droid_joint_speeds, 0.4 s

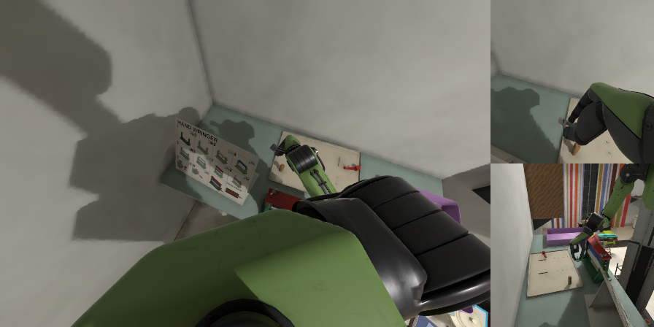R joints -18 24 132 -76 68, 404 -255 231, 26 25 -93, 70 -71 0, 4, tips 17 33 124, 16 59 125, 7 45 63, -10 43 56. Torso joints 854. Base. Camera 110 -18 828, 42 -13 -90, -29 -96 0

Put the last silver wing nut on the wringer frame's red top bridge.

[0.00, 0.00, 0.00, 0.00, 0.00, 1.00, 0.000, 0.000, 0.000, 0.000, 0.000, 0.000, 0.000, 0.000, 0.000, 0.000, 0.000, 0.000, 0.000, 0.002, 0.000, -0.542]
